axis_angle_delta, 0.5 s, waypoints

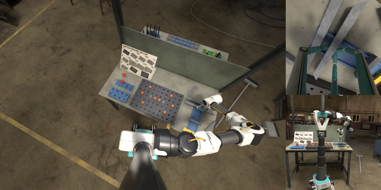R 396 -572 853, 0 0 -100, -95 33 0, 16, tips 0 -22 199, 5 9 195, -4 9 196. Base. Camera 29 -7 2044, 36 4 -93, 11 -99 -1

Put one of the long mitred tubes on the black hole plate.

position: 0.0 0.0 1.2; gripper: 2.6; thumb: 0.0 3.4 -1.3; index: -1.8 -2.5 -1.2; middle: 2.1 -2.8 -1.4
base: 0.0 0.0 0.0
